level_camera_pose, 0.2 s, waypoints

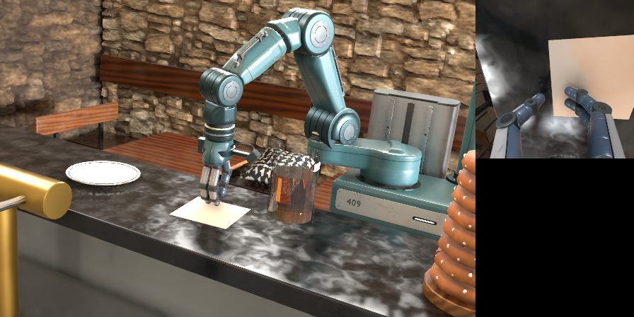R -7 418 1135, 4 99 10, -41 11 -91, 27, tips 0 -22 122, 10 20 123, -10 20 123. Camera 435, 2 28 96, 100 -9 0
R498605534504599510459511409027t500500500i500500500m500500500

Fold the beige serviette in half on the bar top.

R499605534504599510459511409028t500499500
